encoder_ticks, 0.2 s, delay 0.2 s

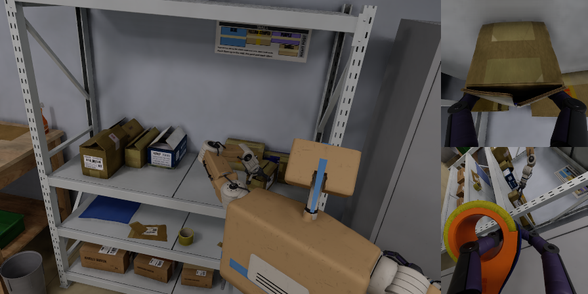R joints 28 60 -44 102 -25 37 78, 405 -173 104, 26 96 -10, 51 -5 86, 20, tips 0 -22 145, 0 14 146. L joints 107 65 -119 89 -38 -18 31, 566 518 92, 69 15 -71, -22 98 -1, 97, tips 0 58 146, 0 -56 147. Torso joints 483. Base. Camera -742 -270 976, 70 57 -43, 66 -75 7
2366,2729,1551,3203,1759,2464,2933,20,0,-22,145,0,14,146,3268,2792,695,3055,1616,1839,2404,97,0,58,146,0,-56,147,483,0,0,2048

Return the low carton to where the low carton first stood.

2366,2729,1551,3204,1760,2464,2934,5,0,5,133,0,-24,122,3242,2742,702,2958,1636,1884,2386,82,0,39,146,0,-28,146,483,0,0,2048
